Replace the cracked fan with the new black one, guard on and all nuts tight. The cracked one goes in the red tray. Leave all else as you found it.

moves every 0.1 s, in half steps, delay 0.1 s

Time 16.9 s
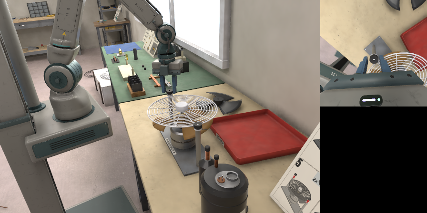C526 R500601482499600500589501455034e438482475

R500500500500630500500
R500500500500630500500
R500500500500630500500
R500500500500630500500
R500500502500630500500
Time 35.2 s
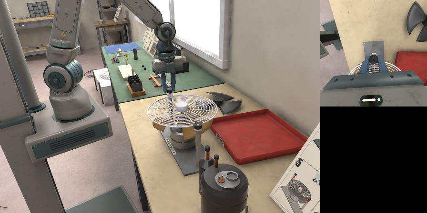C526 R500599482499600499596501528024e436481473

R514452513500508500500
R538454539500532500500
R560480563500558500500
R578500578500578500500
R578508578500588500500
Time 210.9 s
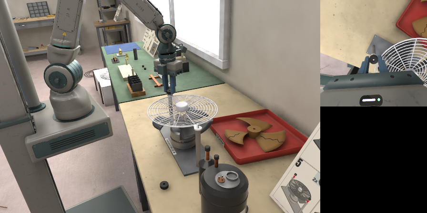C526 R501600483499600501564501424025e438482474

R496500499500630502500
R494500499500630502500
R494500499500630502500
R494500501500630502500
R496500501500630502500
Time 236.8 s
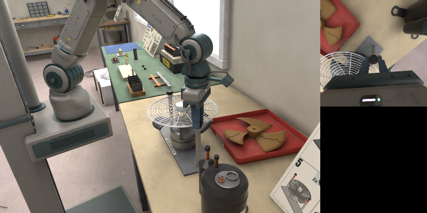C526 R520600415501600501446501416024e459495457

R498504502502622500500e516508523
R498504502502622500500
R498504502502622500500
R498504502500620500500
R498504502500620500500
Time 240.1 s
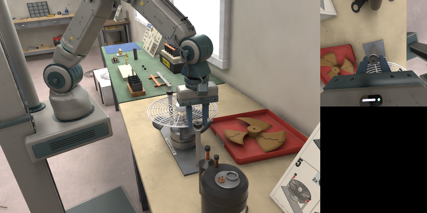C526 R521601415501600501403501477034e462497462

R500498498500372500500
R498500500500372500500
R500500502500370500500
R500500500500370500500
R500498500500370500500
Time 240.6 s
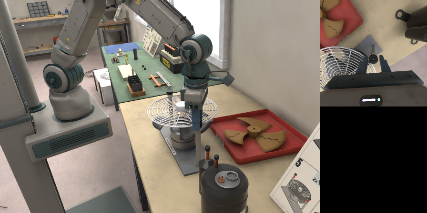C526 R519600415500600501478501402034e458495454

R500500500500370500500
R500500500500370500500
R500500500500370500500
R500498500500372500500
R500498500500372500500
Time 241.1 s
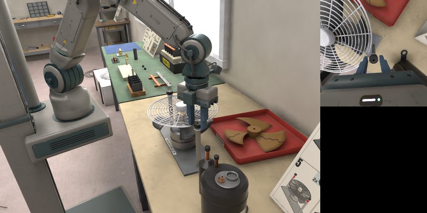C526 R519600414499600500579501438034e454494447

R500500500500370500500
R500500500500370500500
R500500500500370500500
R500500502500390500500
R500500500500434500500
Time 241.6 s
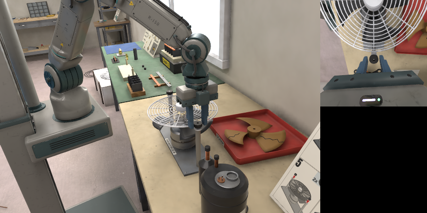C526 R520600413499600499587501550034e449495438

hold
hold
hold
R500500500500502500480
hold
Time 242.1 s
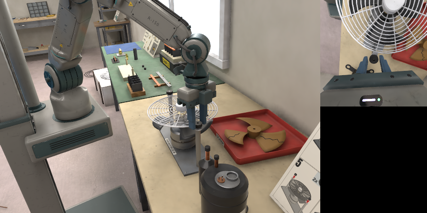C526 R520600413499600499581501559031e449495437

hold
hold
R498500500500518500500
R498500500500564500500
R498500500500606500500
R498500500500628500500
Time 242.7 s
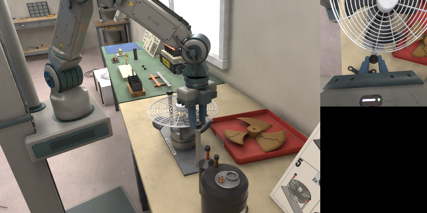C526 R519600413499600499594501535024e450495440

R498500500500630500500
R498500500500630500500
R498500500500630500500
R498500500500630500500
R498500500500630500500
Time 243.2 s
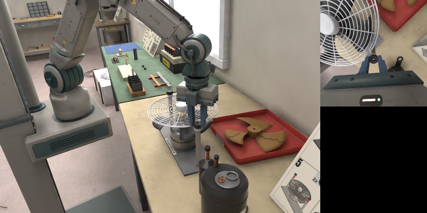C526 R519600414499600500580501439024e453494446

R498500500500630500500
R498500500500630500500
R498500500500630500500
R498500500500630500500
R498500500500630500500
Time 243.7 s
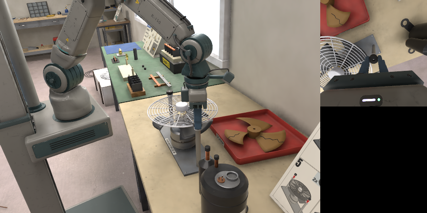C526 R520600415500600501469501405024e458495456

R498500500500630502500
R498500500500630502500
R498500500500630500500
R498500500500630500500
R498500500500630500500
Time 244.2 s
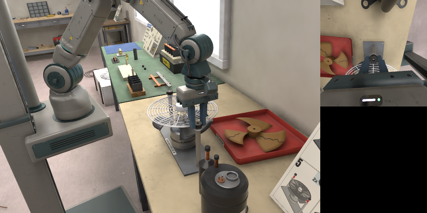C526 R521600415501600501403501475024e462496462

R498500500500630500500
R498500500500630500500
R498500500500630500500
R498500500500630500500
R498500500500628502500
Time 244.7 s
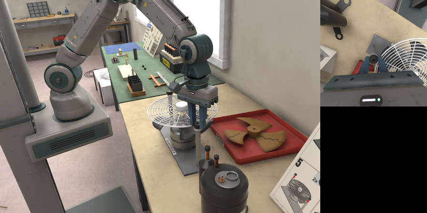C526 R521600414501600500445501583024e468501472

R498500500500610502500
R498500500500566500500
hold
hold
R498500500500500502514
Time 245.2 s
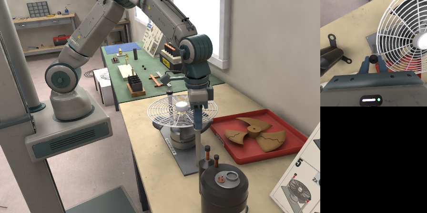C526 R521600413501600499504501600024e471503476

R498500500500500502510
R500500500500496500500
R500500500500458500500
R498500500500410500500
R500498500500378500500
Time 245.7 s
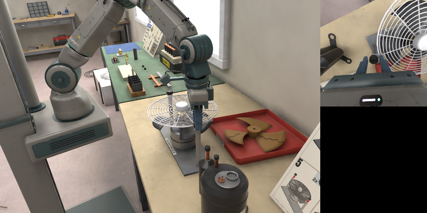C526 R521600413500600499495501600034e471503476

R500500500500372500500
R500500500500370500500
R500500500500370500500
R500498500502370500500
R500498500500370500500
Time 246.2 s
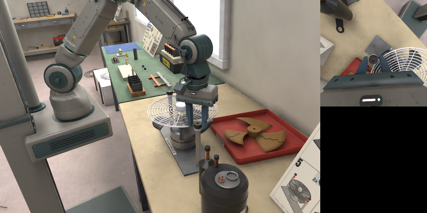C526 R521600414501600500405501532034e464497465

R500500500500370500500
R500500502500370500500
R500500500500372500500
R500500500500372500500
R500500500500370500500
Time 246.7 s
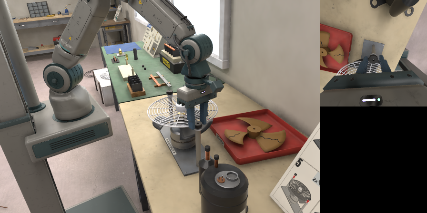C526 R520600415501600501422501437034e460495459

R500498500500370500500
R500500500500370500500
R500500500500370500500
R500500500500370500500
R500500500500372500500
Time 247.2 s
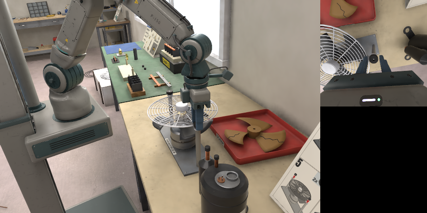C526 R519600414499600501534501406034e455494449

R500500500500372500500
R500500500500370500500
R500500500500370500500
R500500500500370500500
R500500500500370500500
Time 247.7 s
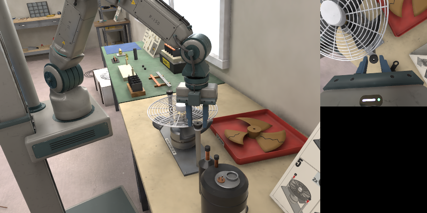C526 R519600413499600500598501478034e452494443

R500500500500374500500
R500500500500412500500
R500500500500458500500
hold
hold
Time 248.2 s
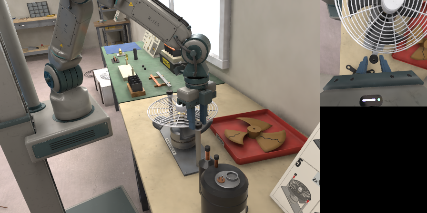C526 R520600413499600499581501559034e449495437

R500498500500502500480
hold
hold
hold
R500500500500504500500
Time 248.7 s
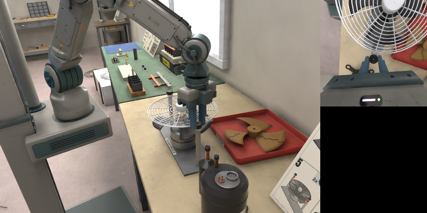C526 R520600413499600499581501559025e449495437

R500500500500540500500
R500500500500588500500
R498500500500620500500
R498500500500628500500
R498500500500630500500
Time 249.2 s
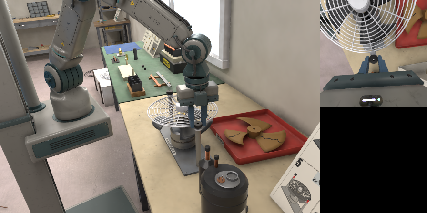C526 R519600413499600500600501502025e451495441

R498500500500630500500
R498500500500630500500
R500500500500630500500
R500500500500630502500
R500500500500630502500
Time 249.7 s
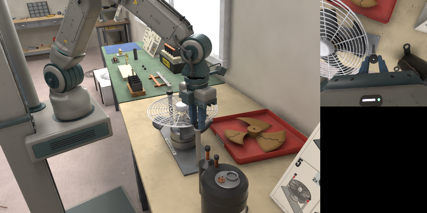C526 R519600414499600501545501411025e455494449

R500500500500630502500
R500500500500630500500
R500500500500630500500
R500500500500630500500
R500500500500630500500
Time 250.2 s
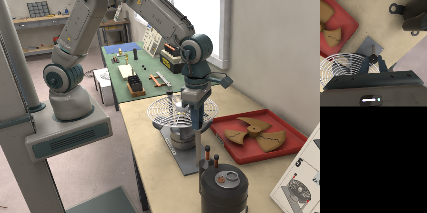C526 R520600415500600501439501421025e459495457

R500500500500628500500
R498500500500628500500
R498500500500630500500
R498500500500630500500
R498500500500630500500
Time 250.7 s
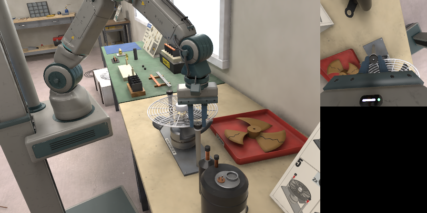C526 R521600414502600500402501520025e464497465

R498500500500630502500e520514528
R498500500500630502500
R498500500500630500500
R498500500500626500500
R498500500500590500500
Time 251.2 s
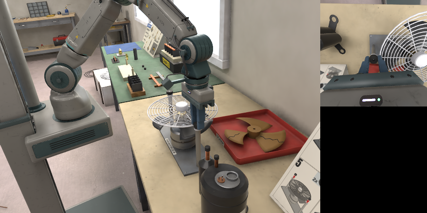C526 R521600413501600499475501597025e469501473

hold
hold
R498500500500500500500
hold
R498500500500500500515
R498500500500498500510
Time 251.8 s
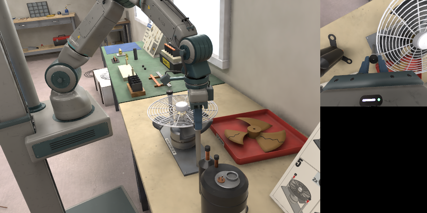C526 R521600413501600499504501600025e471503476

hold
hold
R500500500500482500500
R500500500500436500500
R500500500500394500500
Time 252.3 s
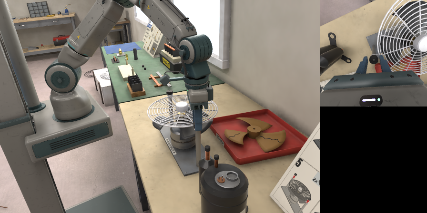C526 R520601413501600499496501600035e471503475

R500500500500372502500
R500498500500370500500
R500500502500370500500
R500498500500370500500
R500500500500370500500
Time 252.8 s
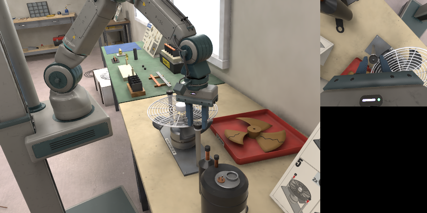C526 R521601414501600500405501532035e464497466

R500500500500370500500
R498500500500372500500
R500498500500370500500
R500500500500370502500
R500500500500370502500
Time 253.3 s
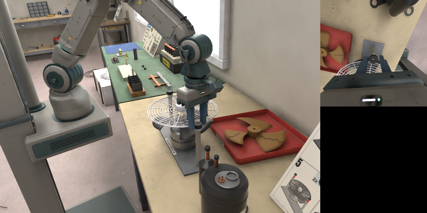C526 R520600415501600501422501437035e460495459

R502500500500372500500
R500500500500372500500
R500500500500370500500
R500500500500370500500
R500500500500370500500
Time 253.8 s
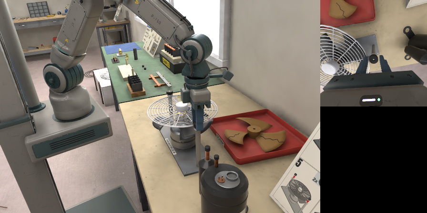C526 R519601415499600501523501403035e456494451

R500500500500370500500
R500500500500370500500
R500500500500370500500
R500500500500372500500
R500500500500372500500
